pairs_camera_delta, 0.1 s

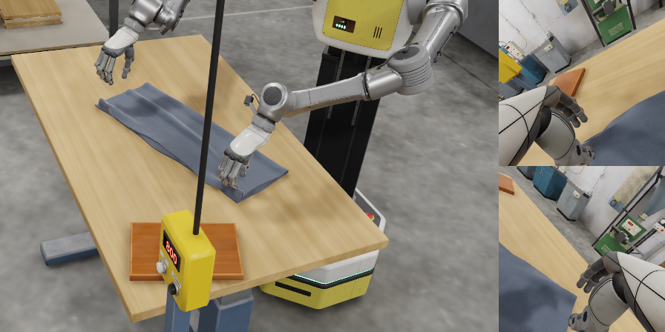R -400 -270 2042, -18 83 53, -64 32 -70, 44, tips 14 21 134, 25 81 135, 6 81 135, -11 82 131. L -38 26 1778, -13 80 58, 65 -37 66, 41, tips 14 -22 134, 25 -80 135, 6 -80 136, -12 -81 131. Camera 1143, 13 -80 -59

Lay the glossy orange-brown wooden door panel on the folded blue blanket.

R: position x=+0 y=+0 z=+0 grip=+1 thumb thumb_x=+0 thumb_y=+0 thumb_z=+0 index index_x=+0 index_y=+0 index_z=+0 middle middle_x=+0 middle_y=+0 middle_z=+0 ring ring_x=+0 ring_y=+0 ring_z=+0 | L: position x=+18 y=-27 z=+0 rotation rx=+0.1 ry=+0.1 rz=-0.1 grip=+4 thumb thumb_x=+0 thumb_y=+2 thumb_z=+0 index index_x=+0 index_y=-2 index_z=+0 middle middle_x=+0 middle_y=-2 middle_z=+0 ring ring_x=+0 ring_y=-1 ring_z=+0
